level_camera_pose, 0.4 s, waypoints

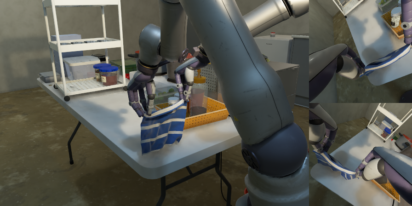R 97 287 918, -7 99 -13, -65 5 76, 0, tips 17 42 138, 23 55 138, 5 53 139, -12 53 134. L -33 310 830, 13 98 -16, 62 -21 -76, 0, tips 18 -45 135, 23 -61 138, 6 -60 138, -12 -54 134. Camera 481, -1 32 95, 100 3 0
R524572480493599487435505576000t500500500i500500500m500500500r500500500 L492577457513598484562479424000t500500500i500500500m500500500r500500500

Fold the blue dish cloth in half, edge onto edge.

Rt502521493i499488495m500493496r499501500 L492577457513598484562480424000t502479491i499517493m500508496
